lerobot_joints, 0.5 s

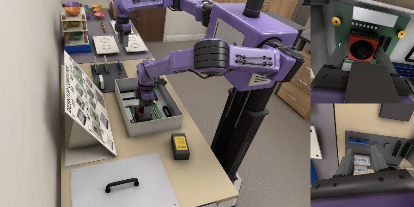R joints 73 84 105 98 -58 -107 30, 460 -480 171, 0 0 -100, -31 95 0, 40. L joints 104 5 52 90 -56 -64 93, 458 -10 58, 0 0 -100, 2 -100 0, 71. Torso joints 787. Base. Camera 702 753 740, -28 -73 -62, -95 30 8
{"right_j1.pos": 72.8, "right_j2.pos": 83.9, "right_j3.pos": 104.9, "right_j4.pos": 98.0, "right_j5.pos": -58.0, "right_j6.pos": -107.2, "right_j7.pos": 30.2, "right_grip.pos": 43, "left_j1.pos": 103.8, "left_j2.pos": 5.5, "left_j3.pos": 52.1, "left_j4.pos": 90.2, "left_j5.pos": -56.1, "left_j6.pos": -63.9, "left_j7.pos": 92.9, "left_grip.pos": 75, "t1.pos": 786.5, "forward.pos": 0.0, "left.pos": 0.0, "turn_left.pos": 0.0}

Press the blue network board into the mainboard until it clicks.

{"right_j1.pos": 71.8, "right_j2.pos": 83.0, "right_j3.pos": 104.2, "right_j4.pos": 96.4, "right_j5.pos": -59.6, "right_j6.pos": -104.9, "right_j7.pos": 18.3, "right_grip.pos": 43, "left_j1.pos": 106.6, "left_j2.pos": 6.7, "left_j3.pos": 53.1, "left_j4.pos": 92.1, "left_j5.pos": -53.7, "left_j6.pos": -65.7, "left_j7.pos": 92.5, "left_grip.pos": 74, "t1.pos": 786.6, "forward.pos": 0.0, "left.pos": 0.0, "turn_left.pos": 0.0}
